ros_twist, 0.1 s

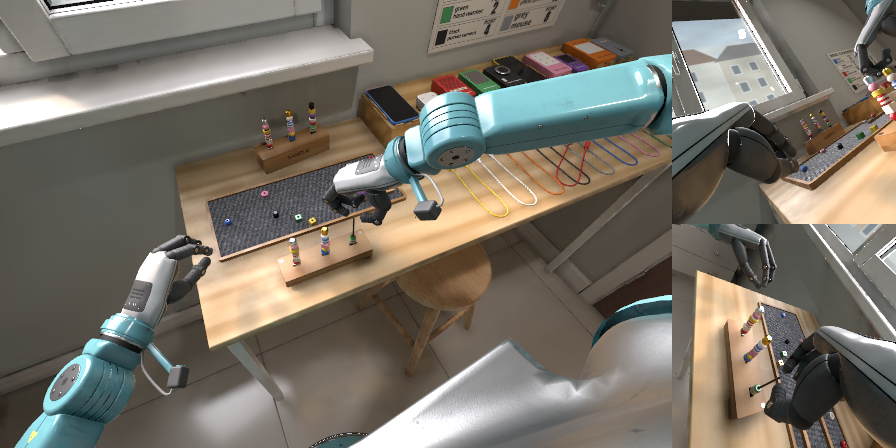R 445 -230 88, 0 0 -100, 77 64 0, 9, tips 18 30 106, 18 64 108, 6 44 74. L 519 21 55, 50 -64 -59, -54 30 -79, 2, tips 15 -38 124, 21 -55 125, 4 -56 125. Base. Camera 167 -36 522, 52 -29 -80, -49 -87 0

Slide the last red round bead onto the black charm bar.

right_twist: {linear: {x: 0.080, y: -0.064, z: 0.016}, angular: {x: 0.00, y: 0.00, z: -0.40}}
right_gripper: {position: 0.009}
right_thumb: {thumb_x: 0.000, thumb_y: 0.000, thumb_z: 0.000}
right_index: {index_x: 0.000, index_y: 0.000, index_z: 0.000}
right_middle: {middle_x: 0.000, middle_y: 0.000, middle_z: 0.000}
left_twist: {linear: {x: 0.000, y: 0.000, z: 0.000}, angular: {x: 0.00, y: 0.00, z: 0.00}}
left_gripper: {position: 0.002}
left_thumb: {thumb_x: 0.000, thumb_y: 0.000, thumb_z: 0.000}
left_index: {index_x: 0.000, index_y: 0.000, index_z: 0.000}
left_middle: {middle_x: 0.000, middle_y: 0.000, middle_z: 0.000}
cmd_vel: {linear: {x: 0.000, y: 0.000}, angular: {z: 0.00}}
